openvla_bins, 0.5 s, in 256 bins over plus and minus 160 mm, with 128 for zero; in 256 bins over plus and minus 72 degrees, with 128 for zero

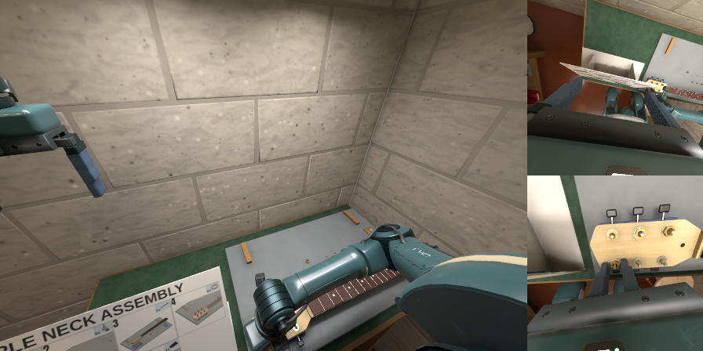R 14 413 438, -2 85 53, 87 -25 43, 21. L -315 31 253, 0 85 53, 93 -20 32, 110. Base. Head -22 32. Camera 649, 0 -85 -53

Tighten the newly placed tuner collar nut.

128 128 128 128 116 121 19 128 128 128 128 128 128 255 128 128 128 128 128
